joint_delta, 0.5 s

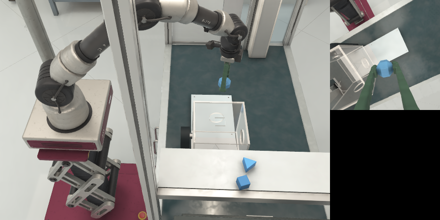R joints -7 42 12 83 -10 55 39, 621 154 294, 1 0 -100, 28 96 0, 44. Torso joints 330. Camera 464 -700 1232, -6 61 -79, 100 5 -3

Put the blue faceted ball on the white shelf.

R601414503532525557474486
